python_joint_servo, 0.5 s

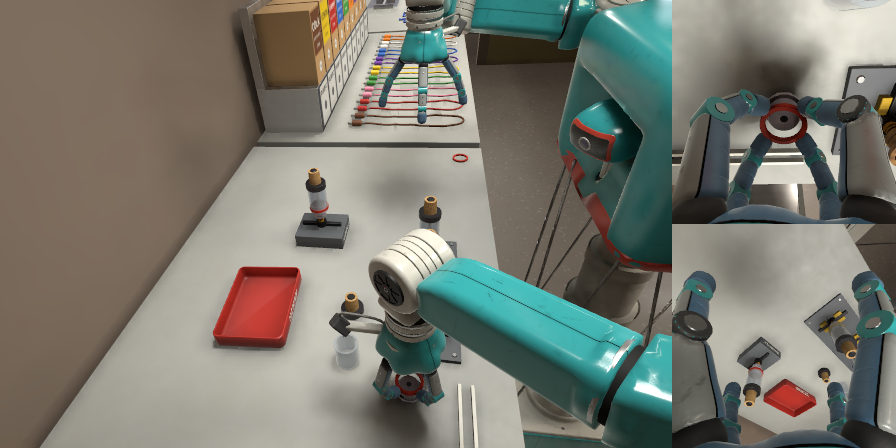R joints 93 29 -49 91 96 -114 -7, 416 -49 256, 0 0 -100, 0 100 0, 126, tips 0 -73 123, 72 0 123, 0 72 123, -72 0 123. L joints 57 79 -60 108 -92 82 -7, 426 390 43, 0 0 -100, 67 -74 0, 35, tips 0 24 122, 24 0 122, 0 -24 122, -24 0 122. Torso joints 453. Base. Camera 425 689 564, 19 -76 -63, -98 -16 -10
right.servo_j([1.628, 0.503, -0.862, 1.582, 1.678, -1.989, -0.123])
right.gripper.move(0.126)
right.move_thumb(0.000, -0.073, 0.123)
right.move_index(0.072, 0.000, 0.123)
right.move_middle(0.000, 0.072, 0.123)
right.move_ring(-0.072, 0.000, 0.123)
left.servo_j([0.994, 1.382, -1.050, 1.881, -1.607, 1.435, -0.123])
left.gripper.move(0.035)
left.move_thumb(0.000, 0.024, 0.122)
left.move_index(0.024, 0.000, 0.122)
left.move_middle(0.000, -0.024, 0.122)
left.move_ring(-0.024, 0.000, 0.122)
torso.move(0.453)
base.move(0.000, 0.000, 0.000)

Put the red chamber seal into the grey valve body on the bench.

left.servo_j([0.978, 1.368, -1.059, 1.874, -1.628, 1.416, -0.121])
left.gripper.move(0.020)
left.move_thumb(0.000, 0.021, 0.121)
left.move_index(0.018, 0.001, 0.120)
left.move_middle(0.000, -0.019, 0.120)
left.move_ring(-0.018, 0.001, 0.120)
